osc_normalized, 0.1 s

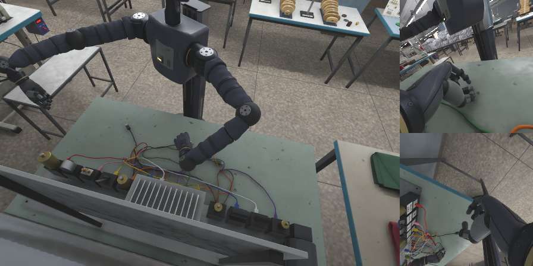R 656 -243 154, -24 91 -34, 9 -33 -94, 10, tips 18 29 107, 18 65 108, 6 43 74, -10 41 66, -22 40 59. L 291 319 21, -45 -22 -87, 37 84 -40, 14, tips 19 -23 122, 21 -59 126, 6 -45 63, -10 -42 56, -21 -41 51. Base. Camera 684 677 862, -46 -34 -82, -65 76 5

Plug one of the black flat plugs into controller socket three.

[0.000, 0.000, 0.000, 0.000, 0.000, 0.000, 0.78, 0.000, 0.000, 0.000, 0.000, 0.000, 0.000, 0.000, 0.000, 0.000, 0.000, 0.000, 0.000, 0.000, 0.000, 0.000, 0.000, 0.000, 0.000, 0.000, 0.000, 0.000, 0.47, 0.000, 0.000, 0.000, 0.000, 0.000, 0.000, 0.000, 0.000, 0.000, 0.000, 0.000, 0.000, 0.000, 0.000, 0.000, 0.000, 0.000, 0.000]
